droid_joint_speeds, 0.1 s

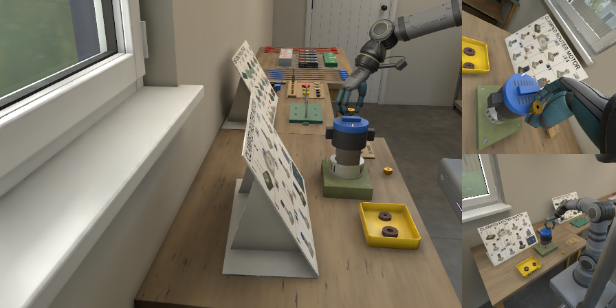R joints -12 -1 -31 113 37 54 -76, 443 -37 205, -1 -1 -100, 78 62 -1, 29, tips 12 18 105, 17 60 105, 4 60 105. Torso joints 573. Base. Camera 572 1120 575, 16 -90 -40, -99 -17 -1

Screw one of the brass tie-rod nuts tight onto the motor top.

[0.34, 0.91, 0.12, -1.00, 0.10, 1.55, -1.65, 0.63, 0.000, 0.000, 0.000, 0.000, 0.000, 0.000, 0.000, 0.000, 0.000, 0.000, 0.000, 0.000, 0.00]
